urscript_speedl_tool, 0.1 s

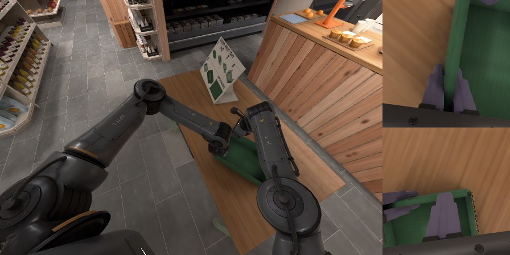R 213 609 356, -31 93 21, 56 0 83, 0. L 160 683 297, 24 90 35, 82 0 -57, 13. Base. Camera 705, 0 84 54, 100 0 0

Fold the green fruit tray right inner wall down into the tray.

speedl(in_tool([-0.001, 0.003, 0.059, 0.00, 0.00, 0.00]), a=5) # right
rq_move(255) # right
speedl(in_tool([0.000, 0.000, 0.000, 0.02, -0.01, 0.01]), a=5) # left
rq_move(226) # left
set_base([0.000, 0.000, 0.00])
